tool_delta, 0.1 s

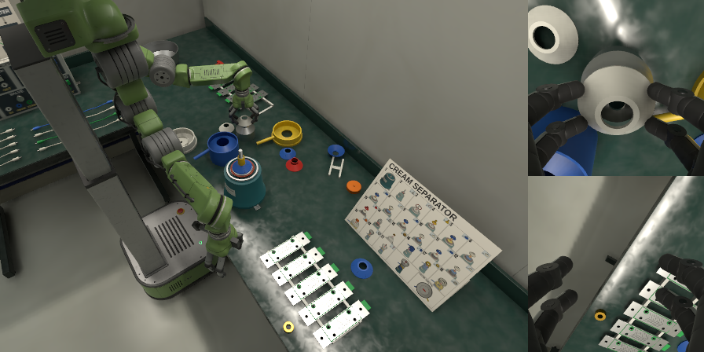R -135 932 462, 0 100 0, 42 0 91, 79, tips 19 -47 147, 18 48 147, -18 48 147, -18 -48 147. L -114 1045 1208, -1 100 -1, 100 1 7, 54, tips 19 35 140, 18 -36 140, -18 -35 140, -18 37 140. Base. Camera 1919, -2 77 64, 100 2 0

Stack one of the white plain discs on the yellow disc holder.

R501500500500500500499t500500500i500500500m500500500r500500500 L500501507499500500485t500498500i500507499m500505499r500492498
